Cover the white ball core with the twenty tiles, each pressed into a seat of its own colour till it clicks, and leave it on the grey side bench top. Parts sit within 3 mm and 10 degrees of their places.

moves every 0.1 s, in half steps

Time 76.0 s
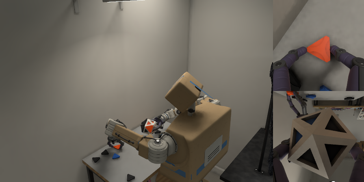C522 R513719608423508436564497423086t500450645i500553646e619686634 L450750595504589545599502486046t500531646i500468647e463663514

Lt500499500i500503500
Lt500496499i500508498
R500496496498500498500 L502494496t500492498i500513497
R498496496495502493500 L504476496t500491498i500514497
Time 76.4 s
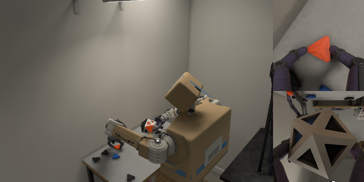C522 R513719608423508436564496423086t500450645i500553646e619686634 L450750595504589545599502486044t500530646i500470646e463662514

R496498498491504487500 L508454497500496498500t500490498i500514497
R494498497490504481500 L519432496503486492500
R492498497486504476500 L533416496503476488500
R492500495486502476500 L545410493504470484500
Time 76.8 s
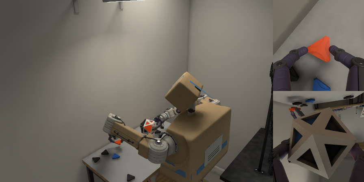C522 R511719608423513438560482422086t500450645i500553646e619685634 L454737596504588547600498496043t500530646i500470647e461654510

R494500495486502478500 L557408494504468482500
R494500497490504483500 L565410497506466481500
R496498498495502489500 L569416497506466479500
R498496496498500496500 L573422498504468478500
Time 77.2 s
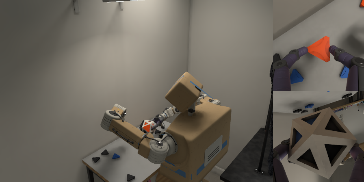C522 R510720608424518438556469423086t500450645i500553646e618684635 L465721596503586551598487517043t500530646i500470647e460644505

L577424498504468480500
L583430499506468481500
L584436501506468479500e525468511
L584446503504470478500
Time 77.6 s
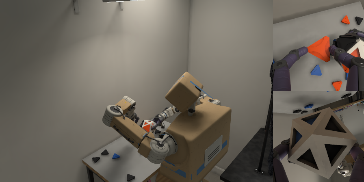C522 R510720608424518438556468423086t500450645i500553646e617684635 L483704596502582557586470540043t500530646i500470647e463636506

L582458505504472480500
L576478506504476484500
L566498507504482486500
L544512507
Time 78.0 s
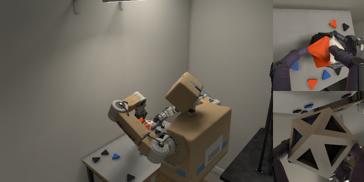C522 R510720608424518438556468423086t500450645i500553646e617684635 L499699599502581559574459554043t500530646i500470647e470634511

L524516505502498496500
L510510501
hold
hold
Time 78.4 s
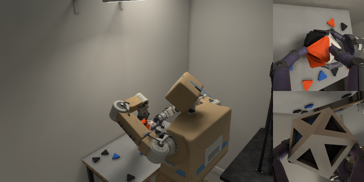C522 R510720608424518438556468423086t500450645i500553646e617684635 L502702600503580560572457554043t500530646i500470647e471635513

hold
L506508499
L510516501502498502500
L510518501
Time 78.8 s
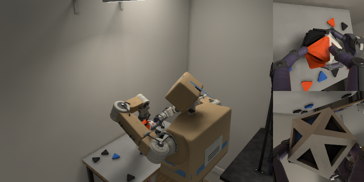C522 R510720608424518438555468423086t500450645i500553646e617684635 L503704600502580560573457554043t500530646i500470647e471636515

L508512501
L506510501
L504510500
L504510500
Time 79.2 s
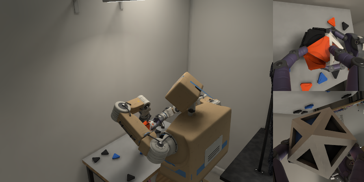C522 R510721608424518438555468423087t500449645i500552646e617684635 L504707601501580560572458554043t500529646i500470646e472638516

R498494496500500500500 L506510501
L506508499
L504504498
R497490494 L500496496
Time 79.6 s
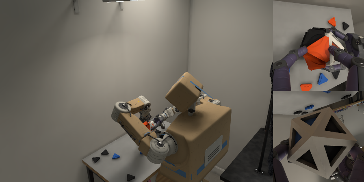C522 R510721609424519438555468423087t500449645i500552646e617684635 L505708602501580560572458555043t500529646i500469646e473639517

L499490494
L499492494
hold
hold
L500494496t500494499i500511498
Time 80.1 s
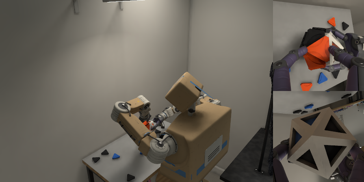C522 R510720608424518438555468423087t500449645i500552646e617684635 L504707601501580560572458554043t500529646i500470647e472638516

L497488494t500498499i500504499
L490474483500498498500t500501500i500499500
L479462470496494496500t500503500i500496500
L469460448491486489500t500510500i500490500
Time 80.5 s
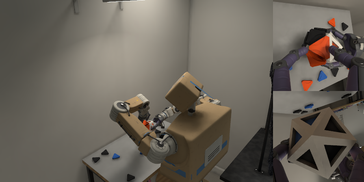C522 R510720608424518438555468423087t500449645i500552646e617684635 L502702598501580560571457556044t500530646i500469646e470635513

R500496496498500500500 L466468428486476484500t500512500i500490500
R499494492492502499500 L465484418482470482500
R497490488484506498500 L465500414482470482500
R496486481474508497500 L469510414482470484500
